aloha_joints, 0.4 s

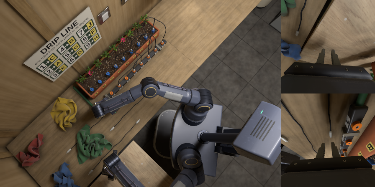R joints -8 73 26 44 -57 105 -24, 575 -116 63, -28 -41 -87, 84 -55 -1, 21. L joints 22 37 35 93 -70 84 -52, 495 330 124, -1 50 -87, -100 -1 0, 21. Torso joints 505. Base. Camera 386 55 1307, 4 -20 -98, -98 -19 0
[0.375, 0.641, 0.606, 1.631, -1.218, 1.458, -0.909, 0.19, -0.144, 1.274, 0.461, 0.769, -0.995, 1.834, -0.420, 0.19, 0.505, 0.000, 0.000, 0.000]

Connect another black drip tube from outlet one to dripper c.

[0.376, 0.641, 0.606, 1.632, -1.217, 1.458, -0.909, 0.19, -0.155, 1.335, 0.444, 0.669, -1.012, 1.833, -0.467, 0.19, 0.505, 0.000, 0.000, 0.000]
